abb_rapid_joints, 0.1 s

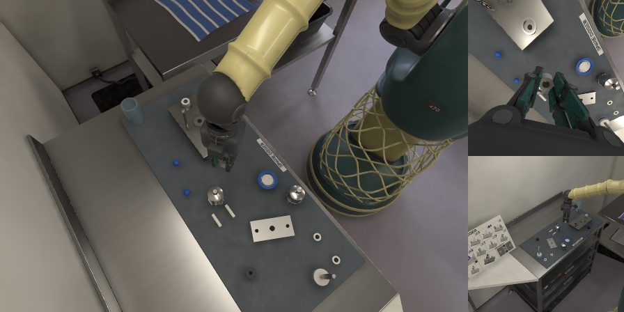R joints 150 11 -3 89 -9 -59 -24, 791 -357 151, 0 0 -100, -34 94 0, 22. Torso joints 525. Camera 995 -165 755, -34 -26 -90, -64 76 2
MoveAbsJ [149.7,11.2,-3.0,89.5,-9.2,-59.4,-23.6], vmax, fine, tool0;
g_MoveTo 22.4;
Set_torso [524.7];

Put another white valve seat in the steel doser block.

MoveAbsJ [152.0,13.6,-5.5,92.3,-10.8,-58.6,-25.6], vmax, fine, tool0;
g_MoveTo 0.1;
